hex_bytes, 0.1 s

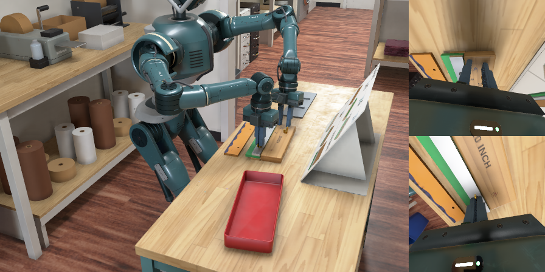R 169 715 1328, 0 100 0, 81 0 -59, 3. L 275 721 1483, -8 98 -19, 81 -5 -59, 23. Base. Camera 760, -1 46 89, 100 3 0

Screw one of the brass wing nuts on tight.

800800800800800800FF6800800800800800800C9D800800800
